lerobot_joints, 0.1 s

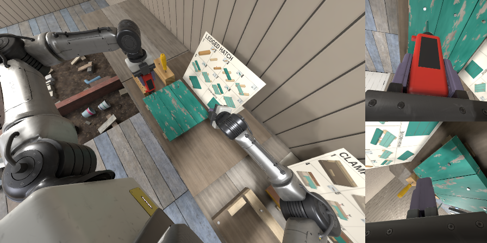R joints 61 18 -79 105 39 -57 -37, 503 103 182, 43 59 -68, -64 -33 -69, 0. L joints 93 83 -93 120 98 -87 111, 387 410 274, -3 -13 -99, 96 -27 0, 42. Torso joints 344. Base. Head 41 68. Camera 203 38 708, 28 25 -93, 66 -75 0
{"right_j1.pos": 60.6, "right_j2.pos": 17.5, "right_j3.pos": -78.9, "right_j4.pos": 105.2, "right_j5.pos": 38.6, "right_j6.pos": -57.4, "right_j7.pos": -36.8, "right_grip.pos": 0, "left_j1.pos": 93.1, "left_j2.pos": 83.5, "left_j3.pos": -92.6, "left_j4.pos": 120.2, "left_j5.pos": 97.8, "left_j6.pos": -87.2, "left_j7.pos": 111.2, "left_grip.pos": 45, "t1.pos": 343.6, "forward.pos": 0.0, "left.pos": 0.0, "turn_left.pos": 0.0, "pan.pos": 41.2, "tilt.pos": 67.8}

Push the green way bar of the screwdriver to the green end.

{"right_j1.pos": 59.7, "right_j2.pos": 15.0, "right_j3.pos": -77.7, "right_j4.pos": 103.0, "right_j5.pos": 37.3, "right_j6.pos": -63.7, "right_j7.pos": -29.9, "right_grip.pos": 0, "left_j1.pos": 92.7, "left_j2.pos": 85.8, "left_j3.pos": -92.1, "left_j4.pos": 118.8, "left_j5.pos": 97.7, "left_j6.pos": -87.9, "left_j7.pos": 107.5, "left_grip.pos": 32, "t1.pos": 343.7, "forward.pos": 0.1, "left.pos": 0.0, "turn_left.pos": 0.0, "pan.pos": 41.1, "tilt.pos": 67.8}
